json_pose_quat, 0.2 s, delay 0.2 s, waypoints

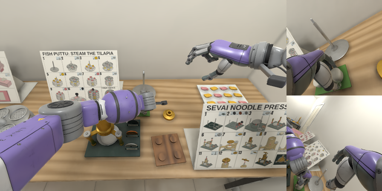R 449 -183 362, 32 38 -87, 56 66 50, 60, tips 15 10 124, 24 85 125, 7 85 125, -10 40 66. L 531 -1 27, 1 1 -100, -97 -26 -1, 36, tips 15 -20 124, 24 -71 125, 6 -70 125, -10 -42 58. Base. Head 0 48. Camera 99 0 620, 67 0 -74, 0 -100 0
{"right": {"position": [0.449, -0.183, 0.362], "rotation": [0.088, 0.333, 0.907, 0.244], "gripper": 0.060, "thumb": [0.015, 0.010, 0.124], "index": [0.024, 0.085, 0.125], "middle": [0.007, 0.085, 0.125], "ring": [-0.010, 0.040, 0.066]}, "left": {"position": [0.531, -0.001, 0.027], "rotation": [0.005, -0.793, 0.609, 0.000], "gripper": 0.036, "thumb": [0.015, -0.020, 0.124], "index": [0.024, -0.071, 0.125], "middle": [0.006, -0.070, 0.125], "ring": [-0.010, -0.042, 0.058]}, "base": [0.000, 0.000, 0.000], "head": [-0.001, 0.838]}

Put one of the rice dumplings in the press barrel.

{"right": {"gripper": 0.059, "ring": [-0.010, 0.041, 0.065]}, "left": {"position": [0.520, 0.011, 0.088], "rotation": [0.003, -0.741, 0.672, 0.002], "gripper": 0.021, "thumb": [0.015, -0.027, 0.123], "index": [0.024, -0.066, 0.124], "middle": [0.006, -0.067, 0.124], "ring": [-0.010, -0.042, 0.057]}, "head": [-0.001, 0.824]}
